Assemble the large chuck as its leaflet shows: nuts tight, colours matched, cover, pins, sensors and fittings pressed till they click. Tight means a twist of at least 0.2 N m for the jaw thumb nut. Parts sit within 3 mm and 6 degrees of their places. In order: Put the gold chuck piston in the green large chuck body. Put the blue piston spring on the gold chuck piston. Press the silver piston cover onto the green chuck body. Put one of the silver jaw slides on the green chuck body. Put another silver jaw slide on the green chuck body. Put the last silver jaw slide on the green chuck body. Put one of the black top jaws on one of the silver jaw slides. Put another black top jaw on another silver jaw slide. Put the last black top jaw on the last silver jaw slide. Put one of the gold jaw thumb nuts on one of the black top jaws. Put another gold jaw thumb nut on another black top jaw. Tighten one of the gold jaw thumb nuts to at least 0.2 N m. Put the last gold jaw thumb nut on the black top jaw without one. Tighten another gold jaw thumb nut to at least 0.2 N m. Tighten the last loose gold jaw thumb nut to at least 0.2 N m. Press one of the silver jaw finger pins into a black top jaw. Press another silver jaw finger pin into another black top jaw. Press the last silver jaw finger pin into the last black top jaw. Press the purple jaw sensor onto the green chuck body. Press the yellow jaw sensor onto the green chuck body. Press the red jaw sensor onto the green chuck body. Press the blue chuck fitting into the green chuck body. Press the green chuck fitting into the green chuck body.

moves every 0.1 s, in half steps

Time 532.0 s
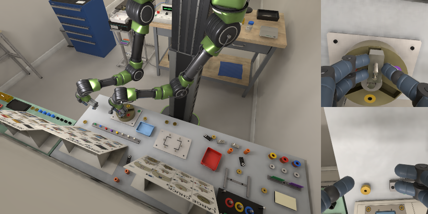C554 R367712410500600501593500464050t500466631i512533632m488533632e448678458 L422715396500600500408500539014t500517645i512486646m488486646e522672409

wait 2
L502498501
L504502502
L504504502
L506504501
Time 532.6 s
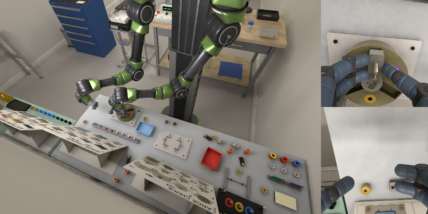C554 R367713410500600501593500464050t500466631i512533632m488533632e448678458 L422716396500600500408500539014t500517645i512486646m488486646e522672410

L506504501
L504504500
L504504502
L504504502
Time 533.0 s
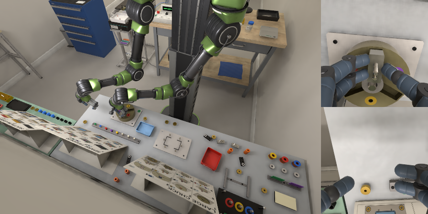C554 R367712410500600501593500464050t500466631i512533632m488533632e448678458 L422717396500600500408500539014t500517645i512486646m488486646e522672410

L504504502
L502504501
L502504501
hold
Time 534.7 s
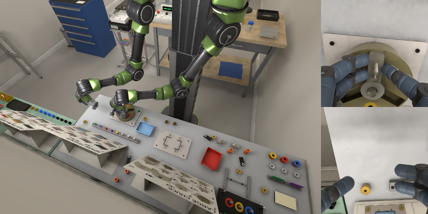C554 R367712410500600501593500464050t500466631i512533632m488533632e448678458 L422720396500600500408500539015t500517645i512486646m488486646e522672410

Lt500502500i500499500m500499500
Lt500503500i500498500m500498500
Lt500504500i500497500m500497500
Lt500508500i500492500m500492500
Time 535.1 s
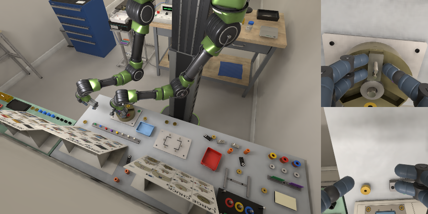C554 R367713410500600501593500464050t500466631i512533632m488533632e448678458 L422720396500600500408500539019t500520645i512483646m488483646e522672410

L504500500t500509500i500491500m500490500
Lt500508500m500490500
Lt500506500i500495500m500492500
Li500497501
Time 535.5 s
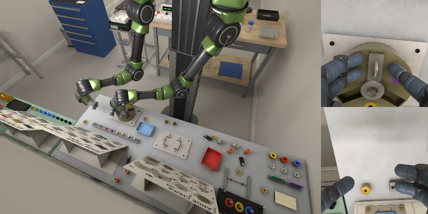C554 R367712410500600501593500464050t500466631i512533632m488533632e448678458 L422720396500600500408500539037t500529645i512475646m488474646e522672410

Lt500499500i500500501m500500501
Lt500492498i500505499m500507499
L502496501t500486497i500509498m500511498
L502492501t500486496i500511497m500512497
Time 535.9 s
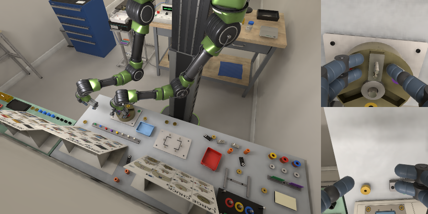C554 R367712410500600501593500464050t500466631i512533632m488533632e448678458 L423720396500600500408500539028t500523643i512479645m488477645e522672410

L502484501t500503502i500496501m500498501
L502476501t500508503m500494502
L502470501
L502468501
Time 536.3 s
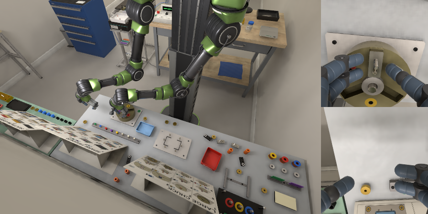C554 R367712410500600501593500464050t500466631i512533632m488533632e448678458 L422717396500600500408500539031t500525645i512476646m488476646e522672410

L502466501
L502466501
L502472501
hold
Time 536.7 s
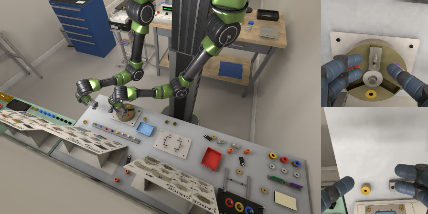C554 R367712410500600501593500464050t500466631i512533632m488533632e448678458 L422712396500600500408500539033t500526645i512475646m488476646e521672409

hold
hold
hold
L527496471500494500500
L551492440499488497500
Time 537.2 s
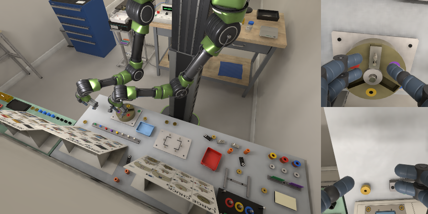C554 R367713410500600501593500464050t500466631i512533632m488533632e448678458 L423711396500600500408500538033t500526645i512475646m488476646e522672409

L573490417499484497500
L581490414500484500500
L586490417500484500500
L587490420500482500500
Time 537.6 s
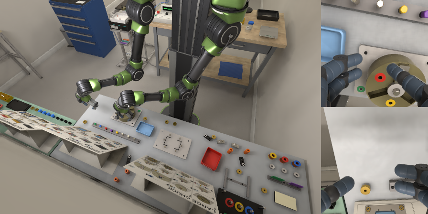C554 R367712410500600501593500464050t500466631i512533632m488533632e448678458 L435710382500600500405500530033t500526645i512475646m488476646e530675406

L587490424498482499500
L589492425498482499500
L597492427498482499500
L604490426500480500500
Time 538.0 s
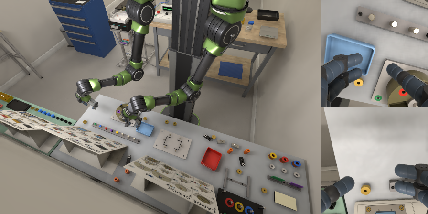C554 R367713411500600500593500464050t500466631i512533632m488533632e448678458 L450708369500600500402500520033t500526645i512475646m488476646e539678406

L610488428501480498500
L610488433501478498500
L612490438499478497500
L612492442498478499500
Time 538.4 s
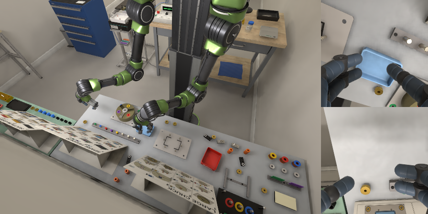C554 R367712410500600500593500464050t500466631i512533632m488533632e448678458 L468707357500600501400500507033t500526645i512475646m488475646e548681406

L611492449498480499500
L611492453498478499500
L616494458501478498500
L621494460501476498500
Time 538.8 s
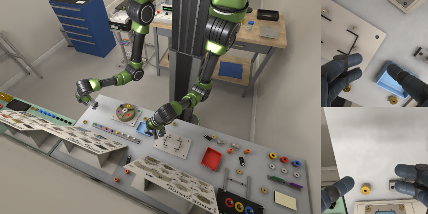C554 R367712410500600500593500464050t500466631i512533632m488533632e448678458 L486705349500600500400500495033t500526645i512475646m488475646e557682410

L622494463498476499500
L624496468498474499500
L627496470498472499500
L631498472499472497500
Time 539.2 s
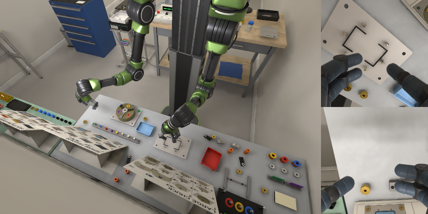C554 R367712410500600501593500464050t500466631i512533632m488533632e448678458 L506705343500600500402500480033t500526645i512475646m488475646e563683416

L630500473499470497500
L630502478501470498500
L631502481501468498500
L634504484501468498500
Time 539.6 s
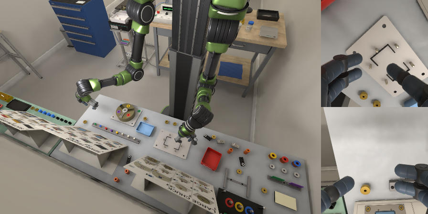C554 R367712410500600501593500464050t500466631i512533632m488533632e448678457 L528705339500600501407500464033t500526645i512475646m488475646e566683422

L636506485499466497500
L635510487499466497500
L632514488498466499500
L631516490498466499500
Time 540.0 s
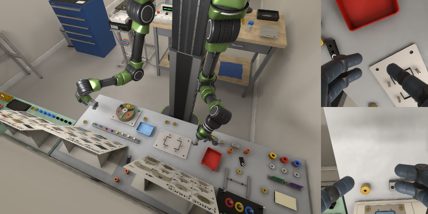C554 R367712410500600501593500464050t500466631i512533632m488533632e448678457 L550706337500600500415500447033t500526645i512475646m488475646e566683426

L630518491499466497500
L630520493499466497500
L631522496499466497500
L631524498501466498500
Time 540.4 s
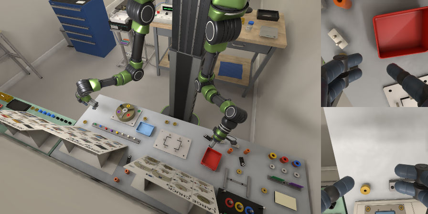C554 R367712410500600501593500464050t500466631i512533632m488533632e448678457 L571710335500600500427500431033t500526645i512475646m488475646e564683426

L635526505501466498500
L634528511501466498500
L632528516499466497500
L623524521499468497500
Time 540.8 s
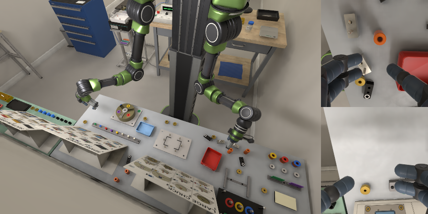C554 R367712410500600501593500464050t500466631i512533632m488533632e448678457 L593714337500600500442500418033t500526645i512475646m488475646e564683423

L601518521499474497500
L574514517501482498500
L543508512501490498500
L522504506501494498500
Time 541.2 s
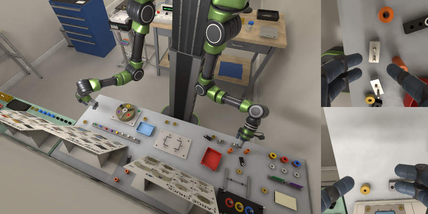C554 R367712410500600501593500464050t500466631i512533632m488533632e448678457 L607717340500600500453500412033t500526645i512475646m488475646e565683421

hold
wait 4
L499500502
hold
hold
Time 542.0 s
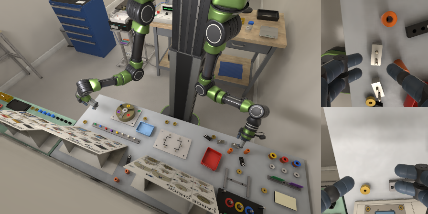C554 R367712410500600501593500464050t500466631i512533632m488533632e448678457 L608717340501600500454501411033t500526645i512475646m488475646e565683421

L499502502t500499500i500501500m500501500
L499506502t500494498i500504499m500505499
L499510502t500498500i500501500m500501500
L500512500t500493498i500505499m500505499
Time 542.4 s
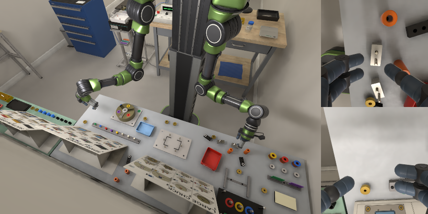C554 R367712410500600501593500464050t500466631i512533632m488533632e448678457 L607718340501600500454501411028t500523645i512477646m488478646e564683421

L500514500t500500501i500501500m500501500
L500514500499500502500t500502501i500500501m500499501
L500514500m500498501
L500514500
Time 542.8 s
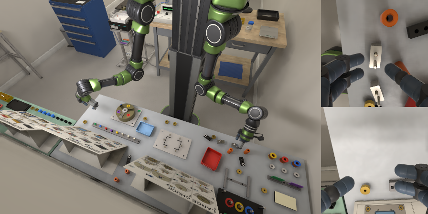C554 R367712410500600501593500464050t500466631i512533632m488533632e448678457 L607721339500600500454500411028t500523645i512477647m488478647e564683422

L500514500
L499514502500498500500
L499514502
L501514503
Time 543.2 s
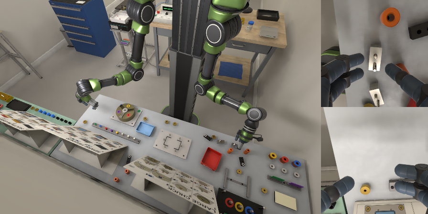C554 R367712410500600501593500464050t500466631i512533632m488533632e448678457 L607723339500600500455500411029t500524645i512477647m488478647e564683422

L501514503
L501514503
L501512503
L502512501
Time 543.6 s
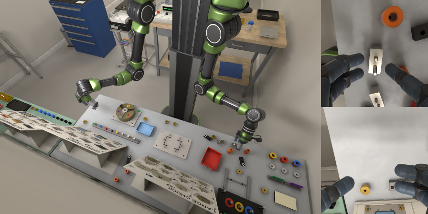C554 R367712410500600501593500464050t500466631i512533632m488533632e448678457 L607726340500600500455500411029t500524645i512477647m488478647e563683423

L500514500
L500514500
L499514502
L501514503
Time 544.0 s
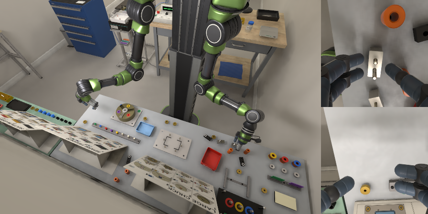C554 R367712410500600501593500464050t500466631i512533632m488533632e448678457 L607728339500600500455500411029t500524645i512477647m488478647e563683423

L501514503
L501514503
L502514501
L500512500
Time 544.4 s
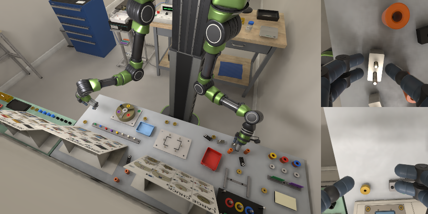C554 R367712410500600501593500464050t500466631i512533632m488533632e448678457 L607731339500600500455500411029t500524645i512477647m488478647e563683423

hold
hold
L501500503
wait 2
Lt500495500i500506500m500505500
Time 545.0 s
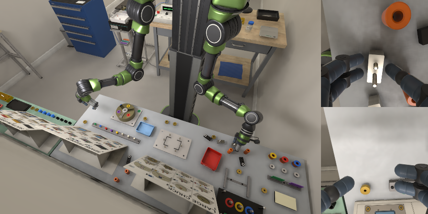C554 R367712410500600501593500464050t500466631i512533632m488533632e448678457 L607731339500600500455500411029t500524645i512477647m488478647e563683423

hold
Lt500495500i500506500m500505500
Lt500495500i500506500m500505500
Lt500501500i500506500m500505500
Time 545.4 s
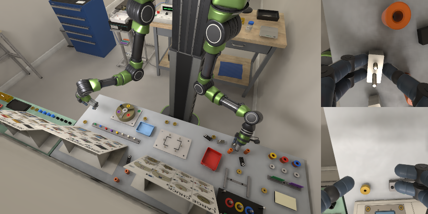C554 R367712410500600501593500464050t500466631i512533632m488533632e448678457 L607731339500600500455500411017t500518646i512484647m488484647e563683423

Lt500501500i500501500m500505500
Lt500494498i500504498m500504498
Lt500487495i500507496m500506497
Lt500482493i500511496m500509496
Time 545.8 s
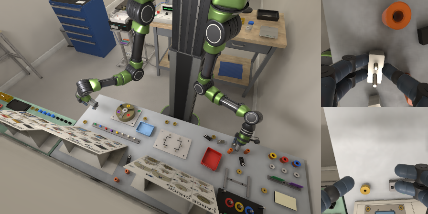C554 R367712410500600501593500464050t500466631i512533632m488533632e448678457 L607731339500600500455500411015t500517645i512485647m488485647e563683423

Lt500484494i500511496m500510496
Li500512496m500511496
Lt500486495
hold
L501494503
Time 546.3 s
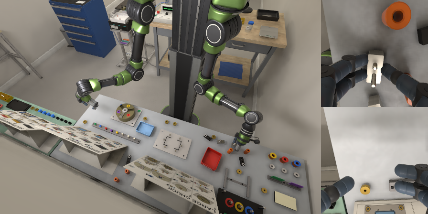C554 R367712410500600501593500464050t500466631i512533632m488533632e448678457 L607731339500600500455500411015t500517645i512485647m488485647e563683423

L502490501
L502486501
L502480501
L501462503
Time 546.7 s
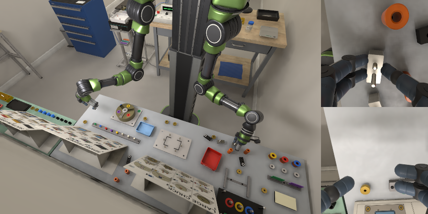C554 R367712410500600501593500464050t500466631i512533632m488533632e448678457 L607730339500600500455500411015t500517645i512485647m488485647e563683423

L499440502
L500424500
L497420501500502500500
L471436495500514500500
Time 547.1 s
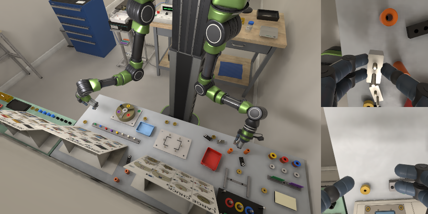C554 R367712410500600501593500464050t500466631i512533632m488533632e448678457 L607719339500600500454500411015t500517645i512485647m488485647e564683422

L437460488500528500500
L410478484502538501500
L399486483501542503500
L398488487499544502500
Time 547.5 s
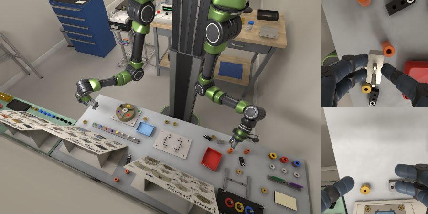C554 R367712410500600501593500464050t500466631i512533632m488533632e448678457 L595714337501600501439501421015t500516645i512485647m488485647e564683422

L398488491499544502500
L398488496499544502500
L398488500499544502500
L399488503499544502500
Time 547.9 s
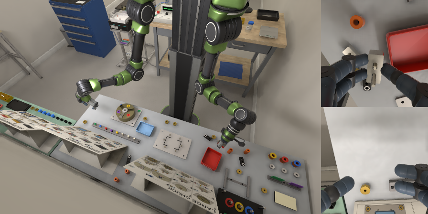C554 R367712410500600501593500464050t500466631i512533632m488533632e448678457 L578712335501600500421501438014t500516645i512485647m488485647e564683423

L400488505499544502500
L401490508499544502500
L402490511501544503500
L403492513501544503500
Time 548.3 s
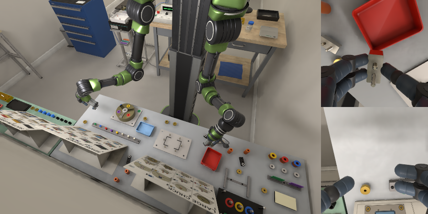C554 R367712410500600501593500464050t500466631i512533632m488533632e448678457 L561710336500600500408500460014t500516645i512485647m488485647e565683424

L404492516499544502500
L403494518499544502500
L402494520500544500500
L403496522502544501500
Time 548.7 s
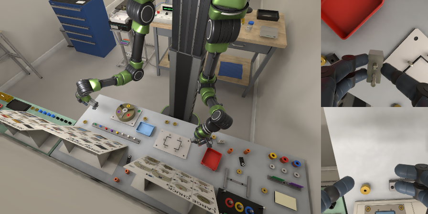C554 R367712410500600501593500464050t500466631i512533632m488533632e448678457 L545710338501600500401501485014t500516645i512485647m488485647e566683422

L402496524501544503500
L403496527501544503500
L403494527499544502500
L402496529499544502500
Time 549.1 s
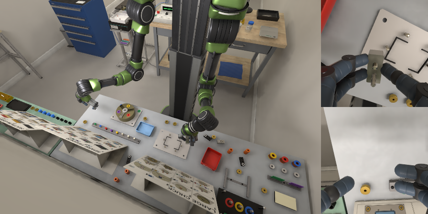C554 R367712410500600501593500464050t500466631i512533632m488533632e448678457 L528709342501600500401501510014t500516645i512485647m488485647e565683419

L400498532499544502500
L399498536501544503500
L397500539502544501500
L395502543502544501500
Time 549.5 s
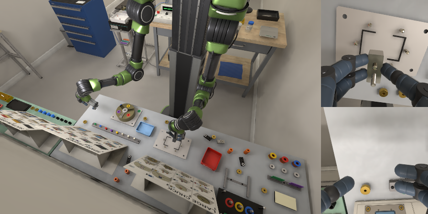C554 R367712410500600501593500464050t500466631i512533632m488533632e448678457 L511709347501600500406501535014t500516645i512485647m488485647e563683414

L396502546499544502500
L394502549499544502500
L393502553501544503500
L392502559502542501500
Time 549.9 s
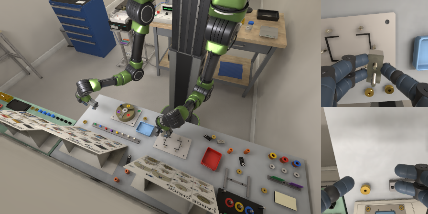C554 R367712410500600501593500464050t500466631i512533632m488533632e448678458 L493710355501600499418501558014t500516645i512485647m488485647e557682410

L392504564502542501500
L391504570499544502500
L390504576501544503500t500487495i500513495m500512495
L398506580501542503500
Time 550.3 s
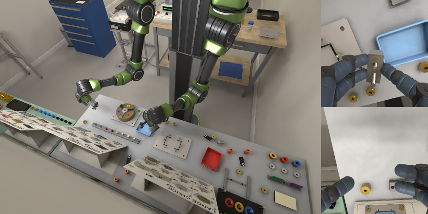C554 R367712410500600501593500464050t500466631i512533632m488533632e448678458 L475711366501600499435501576014t500516645i512485647m488485647e549681406

L404506580501540503500
L409506583499538502500
L413506585500536500500
L415508590502536501500
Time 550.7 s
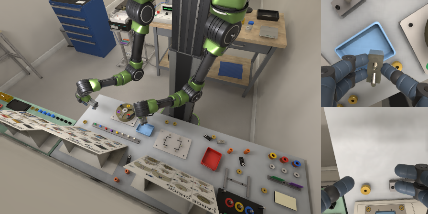C554 R367712410500600501593500464050t500466631i512533632m488533632e448678458 L458713379501600499454501589014t500516645i512485647m488485646e539678405

L418506594502536501500
L421506600501536503500
L424504603501536503500
L430504604501534503500
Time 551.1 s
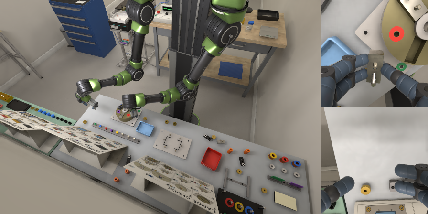C554 R367713410500600501593500464050t500466631i512533632m488533632e448678458 L444714395500600499473501596014t500516645i512485647m488485646e529675407

L440504598502532501500
L460502570500522500500
L482500538
hold
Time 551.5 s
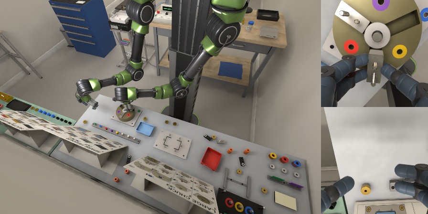C554 R367713411500600501593500464050t500466631i512533632m488533632e448678458 L436715408501600499487501599014t500516645i512485647m488485646e522672410

hold
hold
L502498501
hold
